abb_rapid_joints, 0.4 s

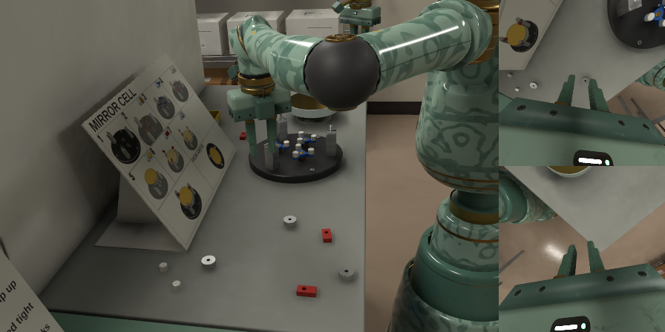R joints 106 72 -103 122 -121 104 -55, 388 -329 159, 0 0 -100, 95 -31 0, 22. L joints 104 74 -102 121 122 -103 32, 387 344 151, 0 0 -100, -73 -68 0, 27. Torso joints 370. Base. Camera -18 1125 587, 43 -77 -48, -89 -45 -8
T_ROB_R: MoveAbsJ [106.1,71.6,-102.8,121.6,-121.1,103.7,-54.6], vmax, fine, tool0;
T_ROB_R: g_MoveTo 21.8;
T_ROB_L: MoveAbsJ [103.7,73.8,-101.6,120.9,122.4,-103.4,32.3], vmax, fine, tool0;
T_ROB_L: g_MoveTo 26.7;
Set_torso [370.0];
Set_base [0.0,0.0,0.0];

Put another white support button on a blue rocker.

T_ROB_L: MoveAbsJ [97.9,80.5,-99.9,106.5,118.7,-99.4,9.8], vmax, fine, tool0;
Set_base [0.0,0.1,0.0];
